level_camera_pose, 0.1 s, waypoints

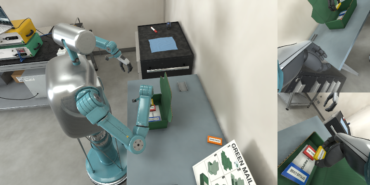R -10 865 786, 17 99 0, -6 1 100, 50, tips 15 12 125, 22 76 125, 4 76 125. L -183 870 1134, 0 100 0, -93 0 38, 23, tips 15 -28 124, 21 -66 125, 4 -66 125. Base. Camera 988, -7 70 71, 100 9 0
R497716446517599500494501600050t500500500i500500500m500500500 L454718534500600500407500538023t500500500i500500500m500500500 B500500500

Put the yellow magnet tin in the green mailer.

R497720454517599501493500600035t501517498i500488498m500494499 L454718534500600500407500538024i500500501
